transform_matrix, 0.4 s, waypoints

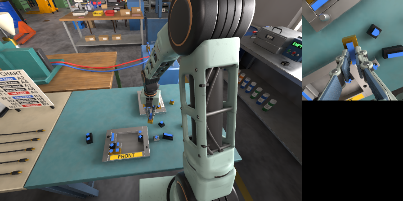R 439 95 119, 0 -1 -100, -24 -97 1, 12. Base. Camera 0 129 702, 69 -6 -72, -8 -100 0
matrix: 0.971 -0.237 -0.003 0.439 -0.237 -0.971 -0.008 0.095 -0.002 0.008 -1.000 0.119; gripper: 0.012
base: 0.000 0.000 0.000

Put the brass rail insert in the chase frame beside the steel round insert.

matrix: 1.000 -0.018 -0.004 0.371 -0.018 -1.000 -0.002 0.176 -0.004 0.002 -1.000 0.117; gripper: 0.000
